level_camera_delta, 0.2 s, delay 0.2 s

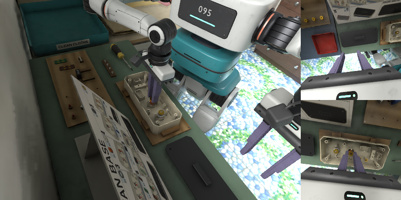R 57 530 496, 0 100 0, -47 0 88, 20. L 273 394 193, 0 100 0, -48 0 88, 50. Base. Camera 583, 7 74 67, 100 -9 0

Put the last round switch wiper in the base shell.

R500505501500500500480 L500500500
